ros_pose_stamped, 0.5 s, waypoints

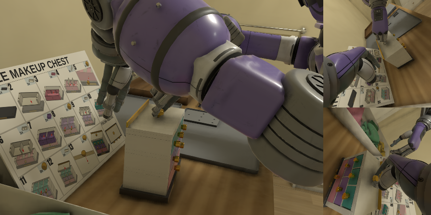R 467 134 184, 47 -17 -87, 33 94 0, 8, tips 14 31 124, 16 64 125, 7 45 63, -10 43 56. L 516 297 229, 20 4 -98, -17 99 0, 24, tips 15 -27 124, 21 -66 126, 4 -66 126, -13 -66 121. Base. Camera 280 816 426, 25 -92 -32, -95 -29 9
right_pose: {position: {x: 0.4673, y: 0.1338, z: 0.1836}, orientation: {x: 0.164, y: 0.952, z: -0.044, w: 0.256}}
right_gripper: {position: 0.0080}
right_thumb: {thumb_x: 0.0136, thumb_y: 0.0313, thumb_z: 0.1238}
right_index: {index_x: 0.0163, index_y: 0.0636, index_z: 0.1251}
right_middle: {middle_x: 0.0065, middle_y: 0.0450, middle_z: 0.0627}
right_ring: {ring_x: -0.0102, ring_y: 0.0433, ring_z: 0.0558}
left_pose: {position: {x: 0.5162, y: 0.2969, z: 0.2287}, orientation: {x: -0.085, y: 0.991, z: 0.011, w: 0.103}}
left_gripper: {position: 0.0238}
left_thumb: {thumb_x: 0.0145, thumb_y: -0.0273, thumb_z: 0.1242}
left_index: {index_x: 0.0212, index_y: -0.0663, index_z: 0.1256}
left_middle: {middle_x: 0.0039, middle_y: -0.0660, middle_z: 0.1256}
left_ring: {ring_x: -0.0130, ring_y: -0.0664, ring_z: 0.1215}
base: {forward: 0.0000, left: 0.0000, turn_left: 0.000}

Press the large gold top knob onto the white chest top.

right_pose: {position: {x: 0.4673, y: 0.1338, z: 0.1887}, orientation: {x: 0.167, y: 0.951, z: -0.045, w: 0.256}}
right_gripper: {position: 0.0000}
right_thumb: {thumb_x: 0.0156, thumb_y: 0.0443, thumb_z: 0.1198}
right_index: {index_x: 0.0170, index_y: 0.0505, index_z: 0.1210}
right_middle: {middle_x: 0.0065, middle_y: 0.0441, middle_z: 0.0627}
left_pose: {position: {x: 0.5162, y: 0.2969, z: 0.2287}, orientation: {x: -0.083, y: 0.991, z: 0.012, w: 0.101}}
left_gripper: {position: 0.0244}
left_thumb: {thumb_x: 0.0146, thumb_y: -0.0274, thumb_z: 0.1242}
left_middle: {middle_x: 0.0038, middle_y: -0.0659, middle_z: 0.1256}
left_ring: {ring_x: -0.0130, ring_y: -0.0665, ring_z: 0.1214}
base: {forward: -0.0005, left: 0.0000, turn_left: 0.000}
